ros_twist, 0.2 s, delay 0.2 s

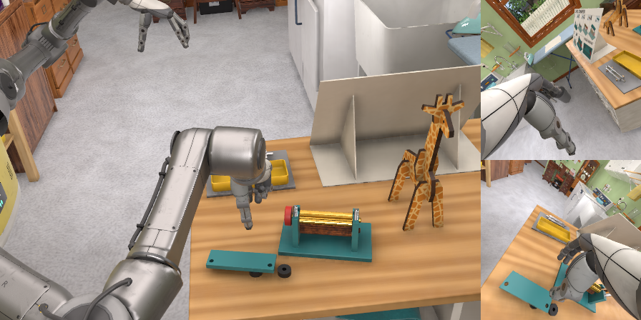R 610 -138 132, -1 1 -100, 36 93 0, 61, tips 12 12 134, 25 89 136, 7 89 135, -11 44 71. L 490 464 266, 0 0 -100, -100 0 0, 104, tips 9 10 133, 25 -112 135, 6 -113 135, -11 -113 131. Camera 510 -903 758, 10 83 -55, 98 -17 -8

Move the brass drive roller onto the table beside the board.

right_twist: {linear: {x: 0.110, y: 0.067, z: 0.040}, angular: {x: 0.00, y: 0.00, z: 0.00}}
right_gripper: {position: 0.060}
right_thumb: {thumb_x: 0.000, thumb_y: 0.000, thumb_z: 0.000}
right_index: {index_x: 0.000, index_y: 0.000, index_z: 0.000}
right_middle: {middle_x: 0.000, middle_y: 0.000, middle_z: 0.000}
right_ring: {ring_x: 0.000, ring_y: 0.000, ring_z: 0.000}
left_twist: {linear: {x: 0.000, y: 0.000, z: 0.000}, angular: {x: 0.00, y: 0.00, z: 0.00}}
left_gripper: {position: 0.104}
left_thumb: {thumb_x: 0.000, thumb_y: 0.000, thumb_z: 0.000}
left_index: {index_x: 0.000, index_y: 0.000, index_z: 0.000}
left_middle: {middle_x: 0.000, middle_y: 0.000, middle_z: 0.000}
left_ring: {ring_x: 0.000, ring_y: 0.000, ring_z: 0.000}
